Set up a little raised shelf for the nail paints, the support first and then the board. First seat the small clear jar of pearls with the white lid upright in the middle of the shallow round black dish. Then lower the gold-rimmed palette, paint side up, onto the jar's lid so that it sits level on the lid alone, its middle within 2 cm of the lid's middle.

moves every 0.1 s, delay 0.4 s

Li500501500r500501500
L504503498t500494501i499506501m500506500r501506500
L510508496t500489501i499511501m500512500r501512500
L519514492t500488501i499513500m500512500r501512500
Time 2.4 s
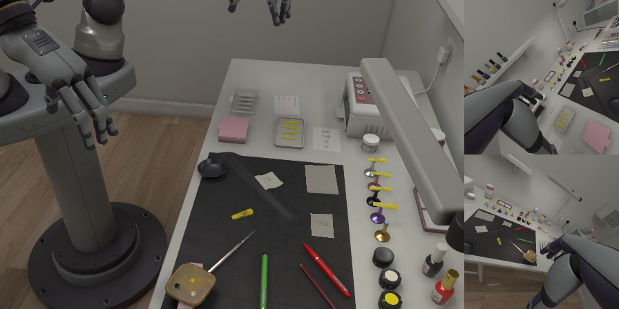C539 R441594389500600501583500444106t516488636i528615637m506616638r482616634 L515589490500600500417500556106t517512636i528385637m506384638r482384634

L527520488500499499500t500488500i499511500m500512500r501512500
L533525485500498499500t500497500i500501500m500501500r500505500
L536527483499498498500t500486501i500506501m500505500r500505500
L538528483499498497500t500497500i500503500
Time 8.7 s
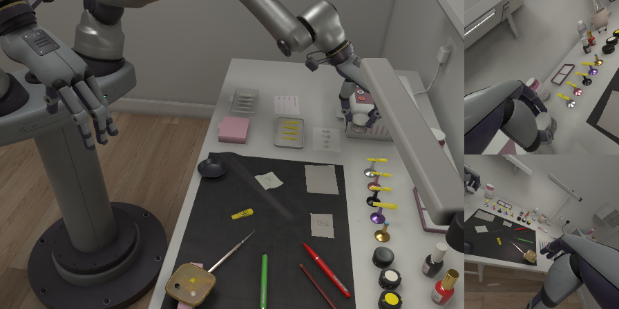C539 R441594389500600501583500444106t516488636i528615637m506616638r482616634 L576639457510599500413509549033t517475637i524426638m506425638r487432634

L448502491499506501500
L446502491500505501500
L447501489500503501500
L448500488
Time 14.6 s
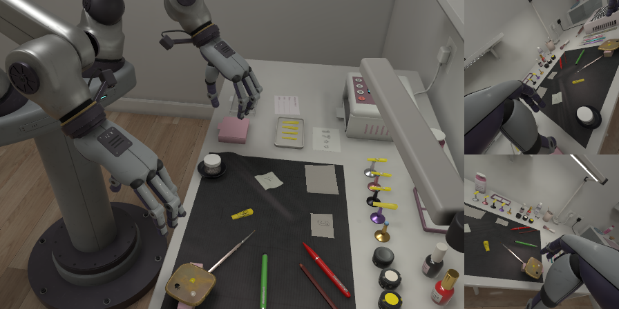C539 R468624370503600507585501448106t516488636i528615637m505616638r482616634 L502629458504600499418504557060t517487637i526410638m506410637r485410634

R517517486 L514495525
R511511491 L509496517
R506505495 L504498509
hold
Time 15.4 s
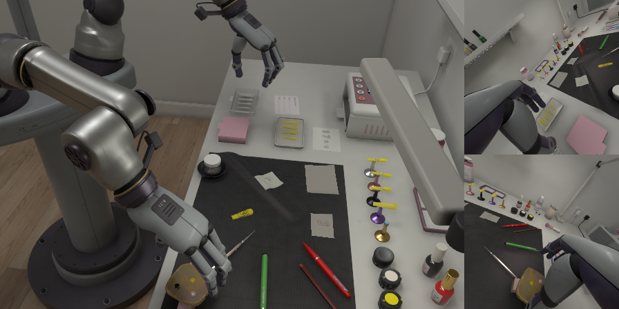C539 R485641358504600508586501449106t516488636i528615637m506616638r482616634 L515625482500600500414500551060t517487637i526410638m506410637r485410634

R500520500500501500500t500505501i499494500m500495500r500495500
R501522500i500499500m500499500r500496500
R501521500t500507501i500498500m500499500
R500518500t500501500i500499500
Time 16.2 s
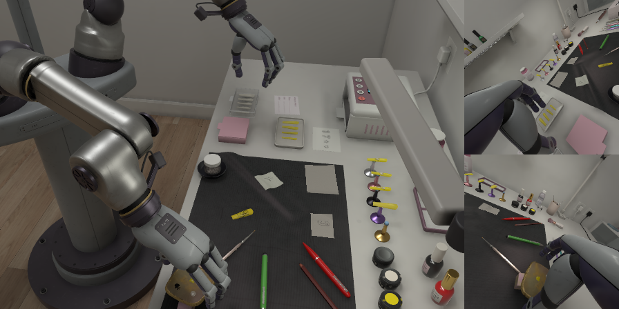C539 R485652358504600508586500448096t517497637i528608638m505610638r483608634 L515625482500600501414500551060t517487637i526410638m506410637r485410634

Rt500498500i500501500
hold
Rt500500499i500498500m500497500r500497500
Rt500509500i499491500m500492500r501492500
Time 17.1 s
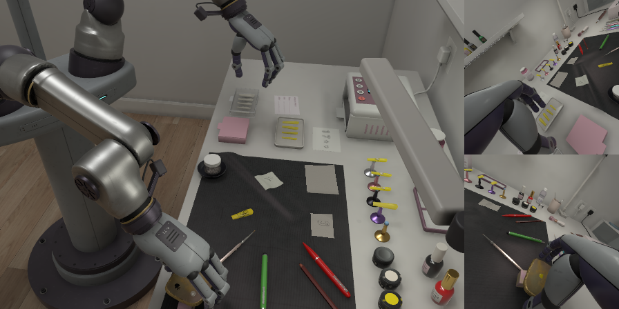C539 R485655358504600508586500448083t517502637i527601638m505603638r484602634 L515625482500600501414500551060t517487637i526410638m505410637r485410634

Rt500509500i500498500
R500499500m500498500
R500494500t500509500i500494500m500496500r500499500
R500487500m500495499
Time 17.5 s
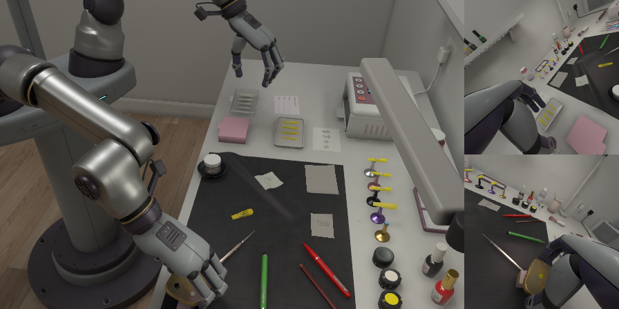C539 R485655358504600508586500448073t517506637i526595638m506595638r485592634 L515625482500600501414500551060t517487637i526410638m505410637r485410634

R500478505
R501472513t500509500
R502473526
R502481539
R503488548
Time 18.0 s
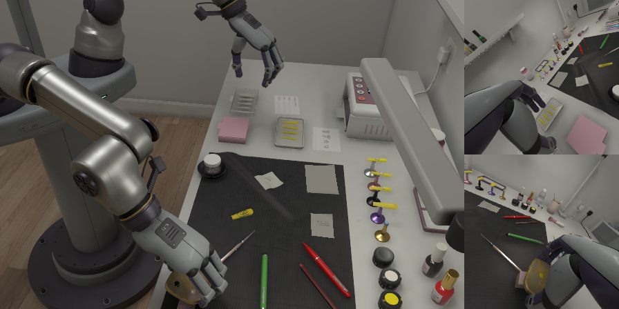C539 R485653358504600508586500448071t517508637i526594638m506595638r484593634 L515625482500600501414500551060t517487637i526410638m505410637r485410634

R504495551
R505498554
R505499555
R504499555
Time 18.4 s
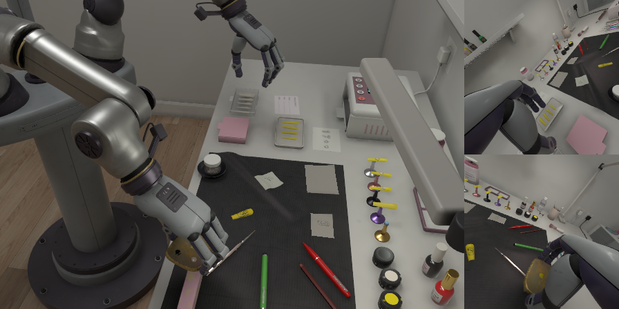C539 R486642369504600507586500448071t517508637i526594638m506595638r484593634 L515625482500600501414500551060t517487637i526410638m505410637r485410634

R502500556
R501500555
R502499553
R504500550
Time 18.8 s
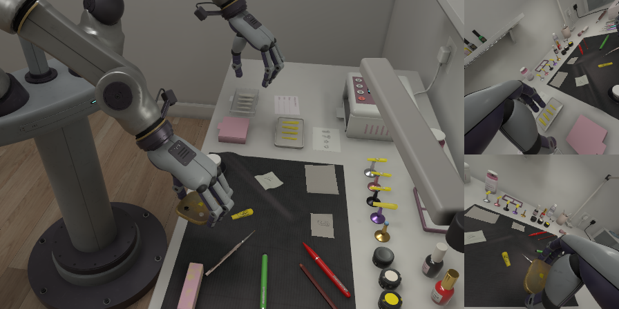C539 R488640392504600507586500448071t517508637i526594638m505595638r484593634 L515625482500600501414500551060t517487637i526410638m505410637r485410634

R505503547
R504508541
R503511535501500500500
R503512525
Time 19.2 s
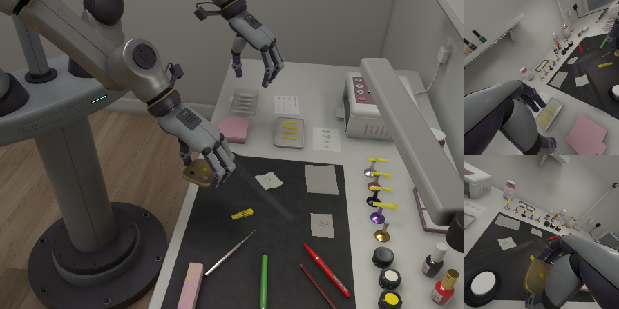C539 R489640416504600507586500448071t517508637i526594638m505595638r484593634 L515625482500600501414500551060t517487637i526410638m505410637r485410634

R502511516
R501507507
R500502502
hold
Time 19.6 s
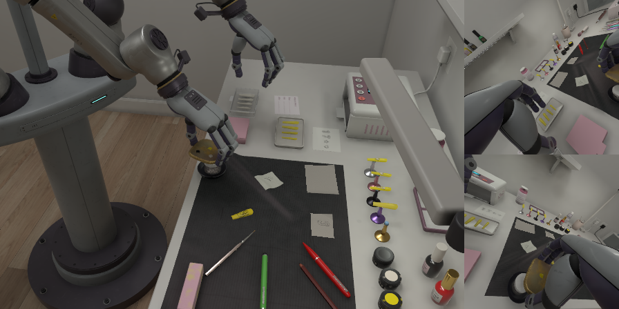C539 R490643434504600507585500448071t517508637i526594638m505595638r484593634 L515625482500600501414500551060t517487637i526410638m505410637r485410634

hold
R501505499
R502510498
R502511498
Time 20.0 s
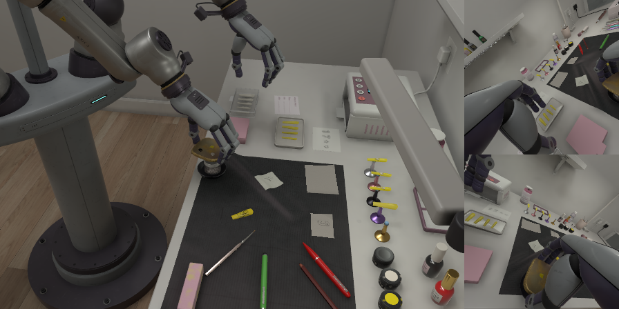C539 R491646439504600508586500448071t517508637i526594638m505595638r484593634 L515625482500600501414500551060t517487637i526410638m505410637r485410634

R501509499
R501507500
R500505500
R500503500
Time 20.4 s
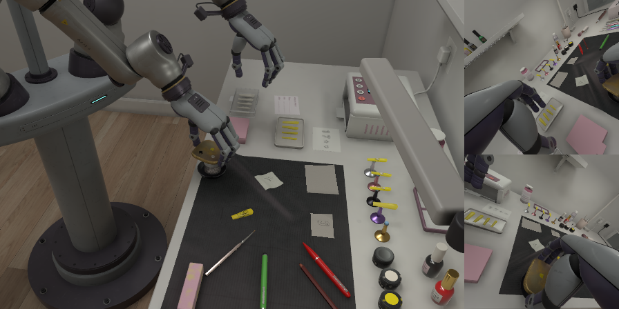C539 R491648439504600508586500448071t517508637i526594638m506595638r484593634 L515625482500600501414500551060t517487637i526410638m505410637r485410634

hold
hold
hold
Rt500505500i500497500m500498500
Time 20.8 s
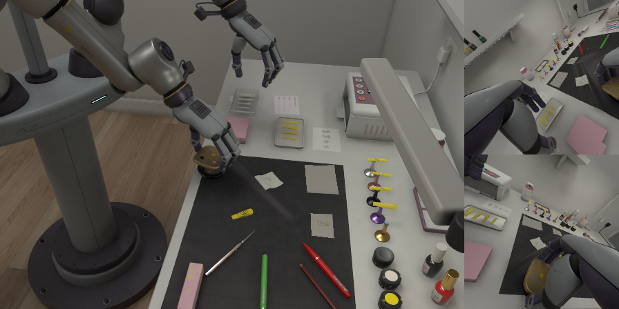C539 R492651438504600508586500448071t517508637i526594638m505595638r484593634 L515625482500600501414500551060t517487637i526410638m506410637r485410634

Rt501500500i500501500m500501500r500501500
Rt500499500
Rt500499500i500502500m500502500r500502500
Rt500498500i500502500m500502500r500503500
Rt500497500i500503500m500503500r500503500
Rt500492500i501508500m500508500r499511500
Rt499489500i501511500m500511500r499513500
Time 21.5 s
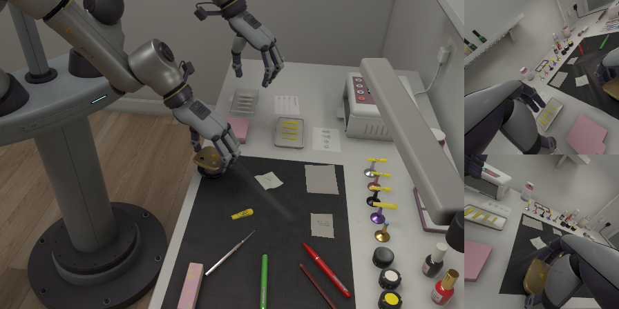C539 R492652438504600508586500448073t517506637i527595638m506596638r484594634 L515625482500600501414500551060t517487637i526410638m505410637r485410634

hold
hold
hold
hold
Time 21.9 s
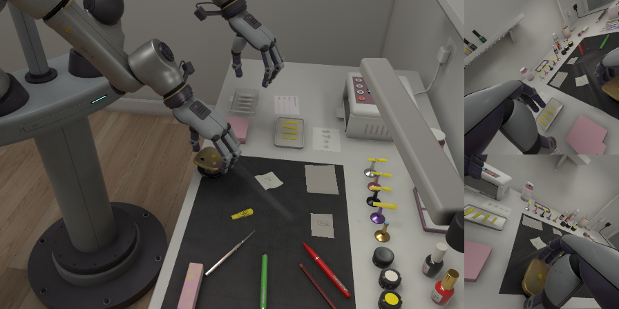C539 R492651438504600508586500448086t517500637i527602638m506602638r484602634 L515625482500600501414500551060t517487637i526410638m505410637r485410634

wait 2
R500494500
R500487499
R500478499
R499470498
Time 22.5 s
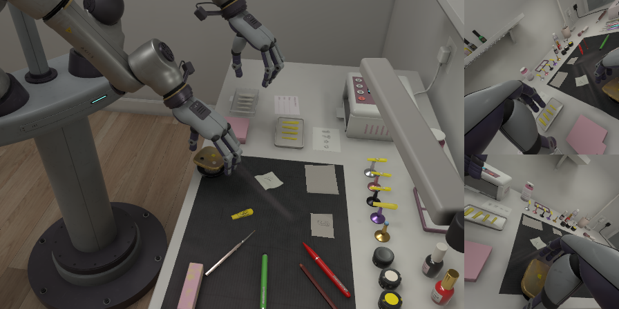C539 R492651438504600508586500448099t516494637i528608638m505609638r483609634 L515625482500600501414500551060t517487637i526410638m505410637r485410634

R493463496
R486459494
R479463491 L500500500
R475473489
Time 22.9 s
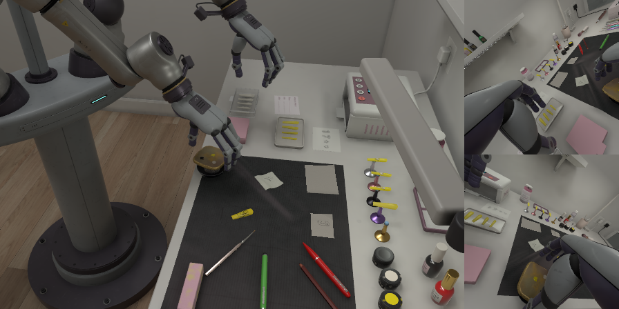C539 R492646438504600508586500448099t516494637i528608638m505609638r483609634 L515625482500600501414500551060t517487637i526410638m505410637r485410634

R474480489
R477485490
R484490492
R490494496
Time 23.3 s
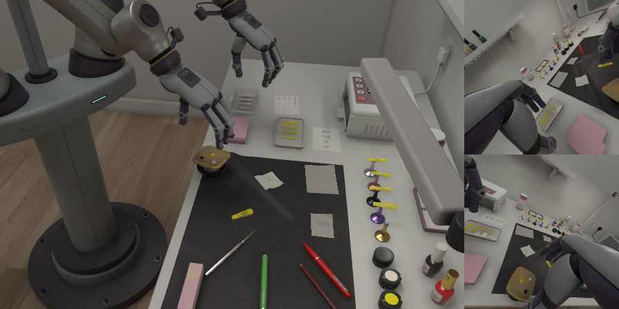C539 R486630435505600508586500448099t516494637i528608638m505609638r483609634 L515625482500600501414500551060t517487637i526410638m506410637r485410634

R495497498
hold
hold
hold
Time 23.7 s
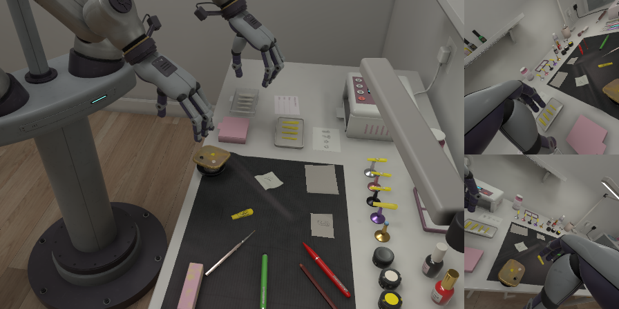C539 R476622431505600508586500448099t516494637i528608638m505609638r483609634 L515625482500600501414500551060t517487637i526410638m506410637r485410634

hold
hold
hold
hold
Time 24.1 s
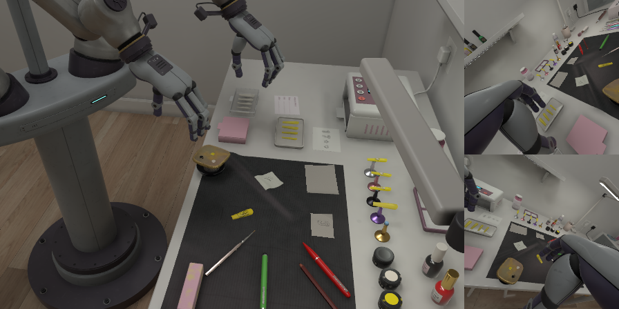C539 R475622430504600508586500448099t516494637i528608638m505609638r483609634 L515625482500600501414500551060t517487637i526410638m505410637r485410634

hold
hold
hold
hold
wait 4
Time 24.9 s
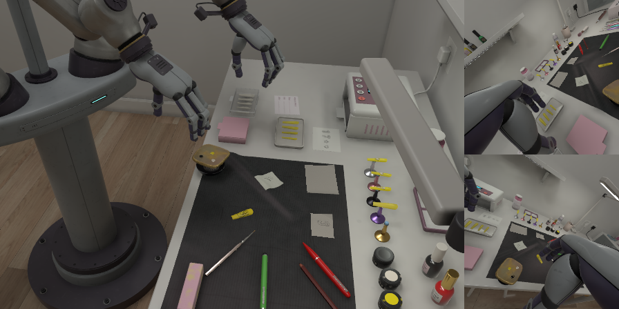C539 R475622430504600508586500448099t516494637i528608638m506609638r483609634 L515625482500600501414500551060t517487637i526410638m505410637r485410634

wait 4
R504505504t500502500i500498500m500497500r500498500
R509511509i500499500m500499500r500497500
R516518513t500507501i500497500m500498500
R520523516t501500500i500501500
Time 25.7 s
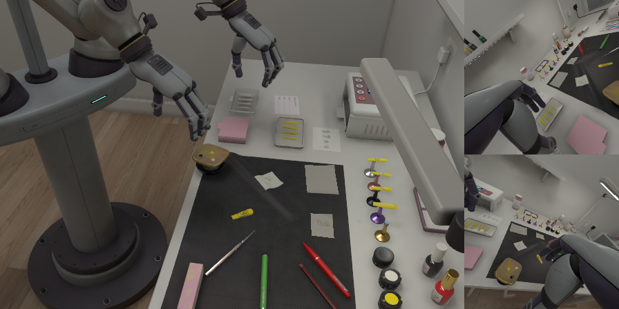C539 R475622430504600508586500448099t516494637i528608638m505609638r483609634 L515625482500600501414500551060t517487637i526410638m506410637r485410634

R523529519t500503500i500498500m500498500
R523531519t500499499i500499500m500499500
R519533517t500502500m500499500
R513533513t500499500
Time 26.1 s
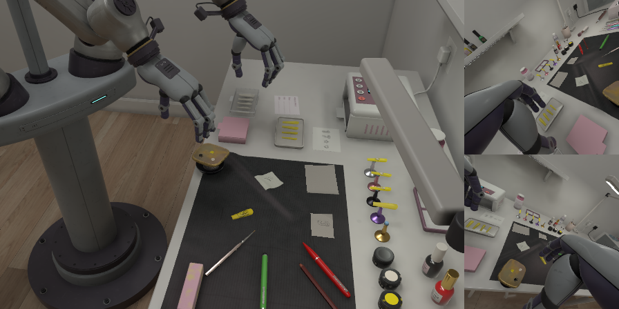C539 R479626434504600508586501448094t516497637i528606638m505607638r483606634 L515625482500600501414500551060t517487637i526410638m506410637r485410634

R507530507
R504525503
R501518501
R500513500
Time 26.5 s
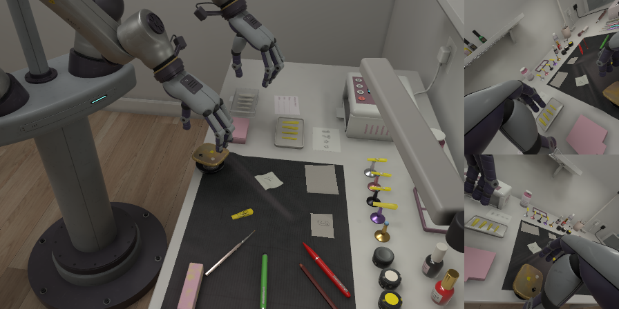C539 R488640442504600508586501448091t517498637i527605638m506606638r483606634 L515625482500600501414500551060t517487637i526410638m506410637r485410634

R500506500
R500502500
hold
hold
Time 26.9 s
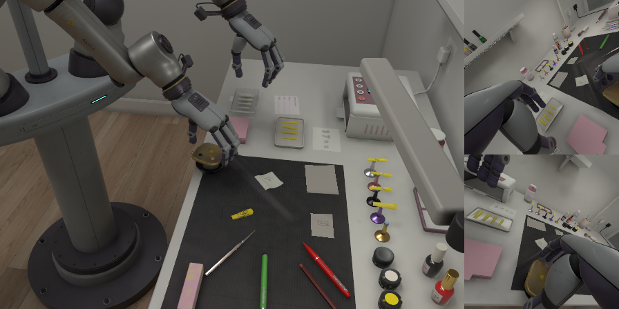C539 R490651444504600508586501448091t517498637i527605638m505605638r483606634 L515625482500600501414500551060t517487637i526410638m506410637r485410634

hold
Rt500501500i500499500m500498500r500498500
Rt500507500i499493500m500492500r501493500
Rt500511500i499489500m500488500r501489500
Rt500510500i499490500m500488500r501489500
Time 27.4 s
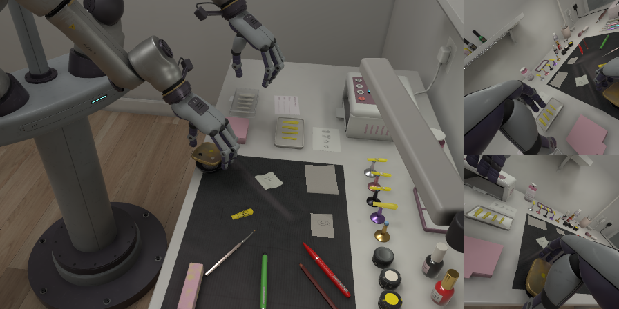C539 R490653444504600508586500448091t517497637i527605638m506605638r483606634 L515625482500600501414500551060t517487637i526410638m505410637r485410634

Rt500510500i499490500m500495500r501490500
Rt500498500i500497500m500501500r500495500
Rt500501500i500501500m500499500r500500499
Rt500507500i500500499m500498500
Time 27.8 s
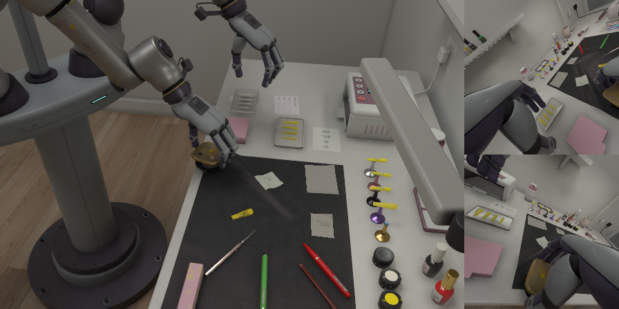C539 R490652444504600508586500448074t517506637i527596638m506596638r484597634 L515625482500600501414500551060t517487637i526410638m506410637r485410634

Rt500511500i500498500m500496500r500499500
R500494500i500497500r500499500
R500487500t499509500i500495500m500495499
R500484500
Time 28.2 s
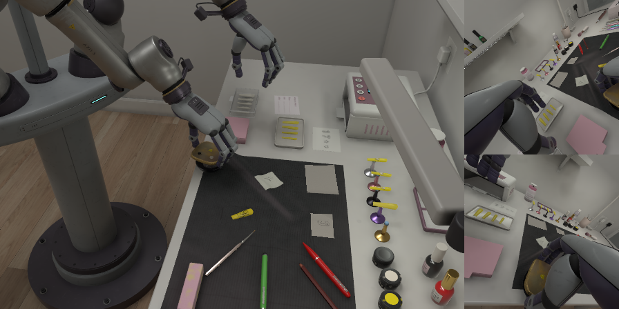C539 R490652444504600508586500448072t517505637i526594638m505594638r484593634 L515625482500600501414500551060t517487637i526410638m505410637r485410634

R499486500
R499492500
R500498500
hold
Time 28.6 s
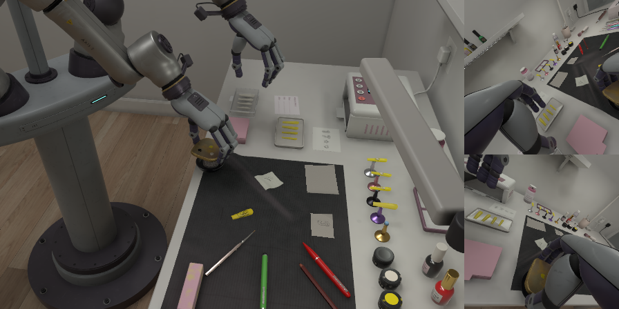C539 R490649444504600508586500448070t517508637i526593638m505594638r484593634 L515625482500600501414500551060t517487637i526410638m506410637r485410634

hold
R500505500
R500509501
R500511502
R501510502
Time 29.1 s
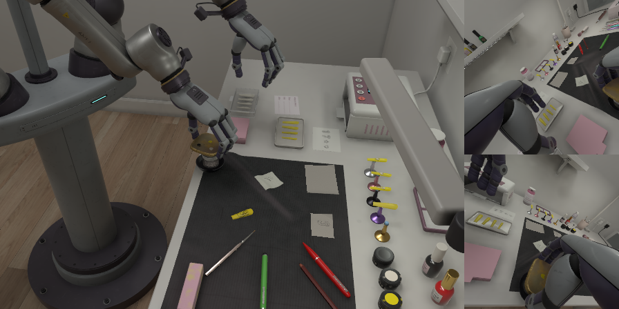C539 R490646444504600508586500448070t517507637i526593638m505594638r484593633 L515625482500600501414500551060t517487637i526410638m505410637r485410634

R501507501
R500504500
R500503500
hold
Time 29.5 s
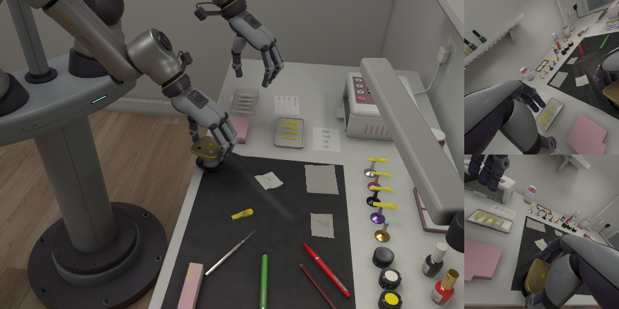C539 R490649445504600508586500448070t517507637i526593638m506594638r484593633 L515625482500600501414500551060t517487637i526410638m505410637r485410634

hold
hold
R500500501
hold
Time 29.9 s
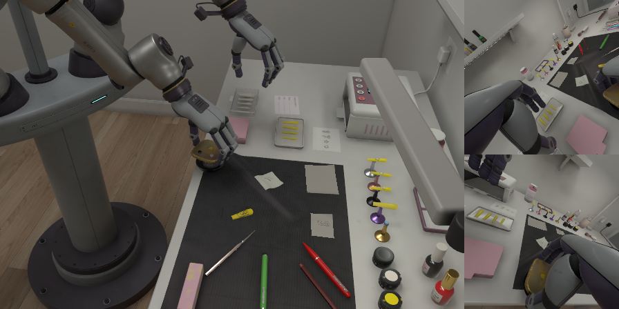C539 R490652445504600508586501448070t517507637i526593638m505594638r484593633 L515625482500600501414500551060t517487637i526410638m506410637r485410634

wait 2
Rt500505500i500498500m500498500
Rt501500500i500501500m500499500r500499500
Rt500499500m500501500r500501500
Rt500499500i500502500m500502500r500502500
Rt499498500i500502500m500503500r500503500
Rt500497500i500503500m500503500r500504500
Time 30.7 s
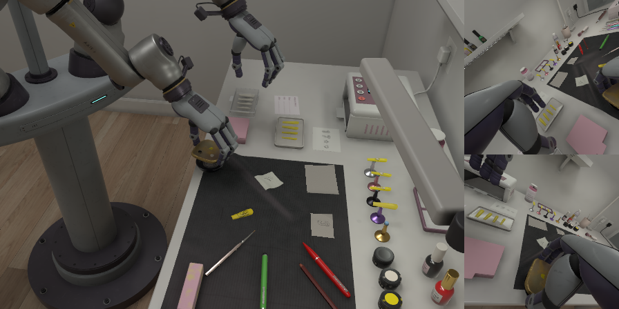C539 R490652445504600508586500448070t517507637i526593638m505594638r484593633 L515625482500600501414500551060t517487637i526410638m505410637r485410634

Rt500492500i501509500m500509500r499510500
Rt500492500i501510500m500510500r499511500
hold
hold
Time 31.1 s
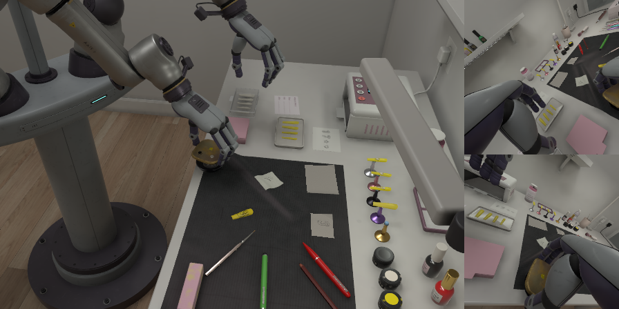C539 R490652445504600508586500448074t517505637i527595638m506596638r484595633 L515625482500600501414500551060t517487637i526410638m505410637r485410634

hold
hold
R500494500
R500486500
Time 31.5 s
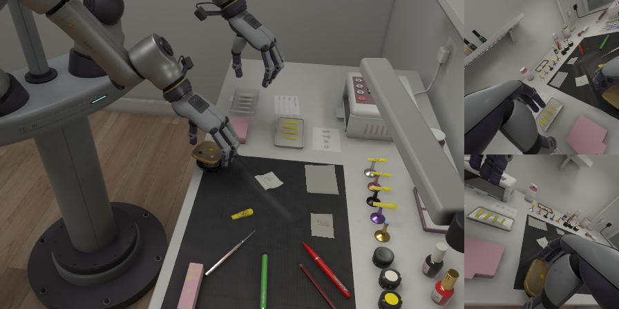C539 R490652445504600508586500448093t517497637i527605638m505606638r483606634 L515625482500600501414500551060t517487637i526410638m505410637r485410634

R500476500
R497469499
R491462496
R485460493
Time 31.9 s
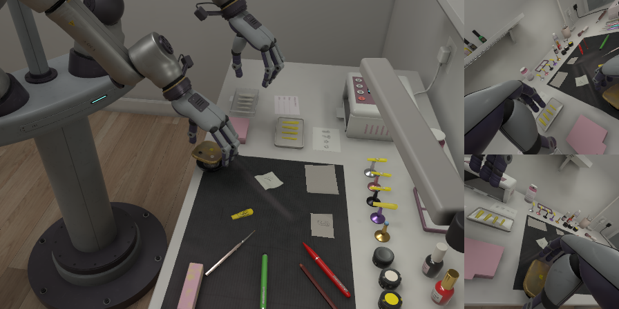C539 R490650445504600508586500448094t517496637i528606638m505607638r483607634 L515625482500600501414500551060t517487637i526410638m506410637r485410634

R478467489
R474475487
R475482487
R478487490
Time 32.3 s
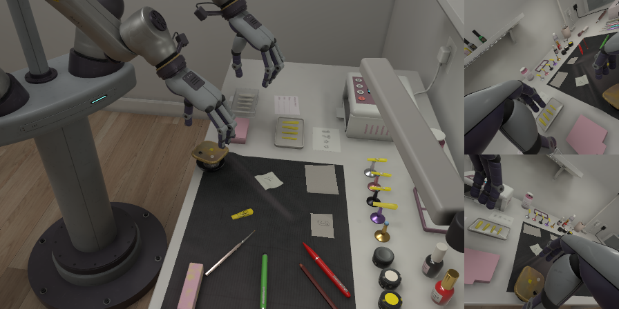C539 R488635444505600508586500448094t517496637i528606638m505607638r483607634 L515625482500600501414500551060t517487637i526410638m505410637r485410634

R483491493
R489493496
hold
R499499500
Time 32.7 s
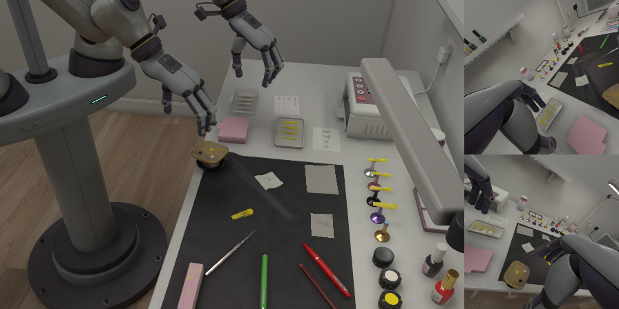C539 R477625438505600508586500448094t517496637i528606638m505607638r483607634 L515625482500600501414500551060t517487637i526410638m506410637r485410634

hold
hold
hold
hold
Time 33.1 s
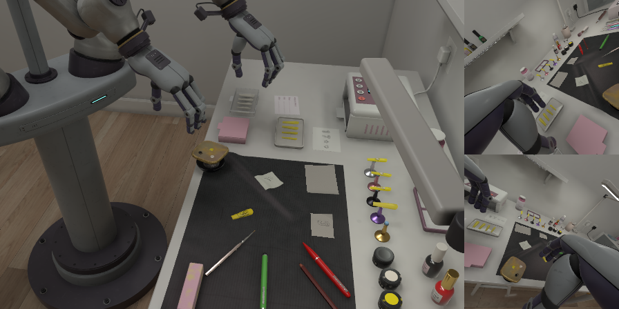C539 R473622437505600508586500448094t517496637i528606638m506607638r483607634 L515625482500600501414500551060t517487637i526410638m505410637r485410634

hold
hold
hold
hold
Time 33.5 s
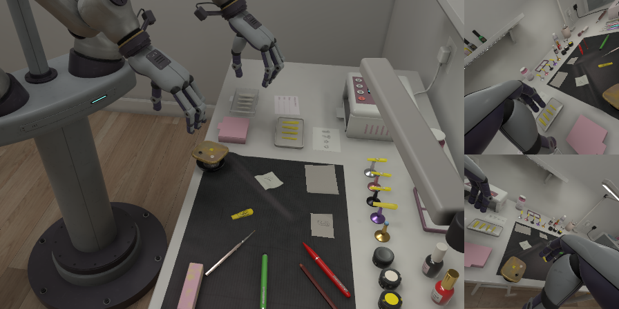C539 R473622437504600508586500448094t517496637i528606638m506607638r483607634 L515625482500600501414500551060t517487637i526410638m505410637r485410634

hold
hold
hold
hold
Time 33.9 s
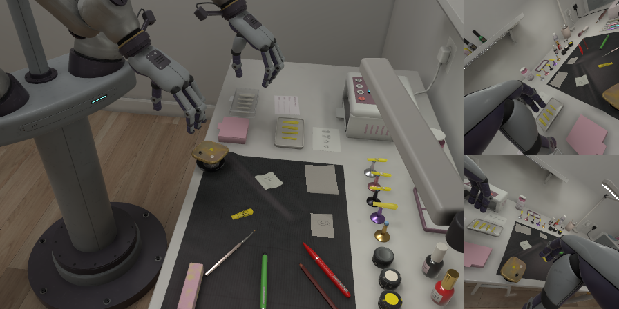C539 R473622437504600508586500448094t517496637i528606638m506607638r483607634 L515625482500600501414500551060t517487637i526410638m506410637r485410634

done
